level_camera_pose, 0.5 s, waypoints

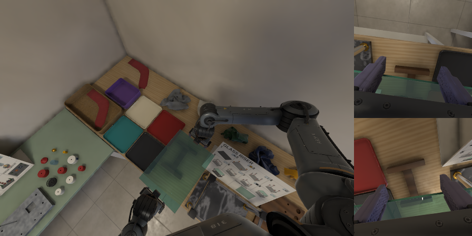R 123 764 175, 1 100 0, 77 -1 -63, 94. L -114 765 -113, -1 100 0, -77 0 63, 94. Base. Head -17 68. Camera 1026, 0 92 38, 100 0 0
R531691294501600500577499437094 L472691222499600500423500563094 B500500500 E500500

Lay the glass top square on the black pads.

R530690293499600498578500437094 L472690223501600501423500563094 B488496464
